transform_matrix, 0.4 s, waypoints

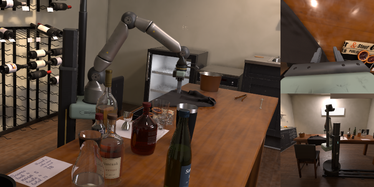R 525 -112 882, 0 0 -100, -29 -96 0, 40. Base. Camera 69 -2072 1331, 11 97 -24, 99 -10 8
matrix: 0.958 -0.286 0.000 0.525 -0.286 -0.958 0.003 -0.112 -0.001 -0.003 -1.000 0.882; gripper: 0.040
base: 0.000 0.000 0.000

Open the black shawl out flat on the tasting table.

matrix: 0.723 -0.690 0.000 0.548 -0.690 -0.723 0.003 -0.039 -0.002 -0.002 -1.000 0.867
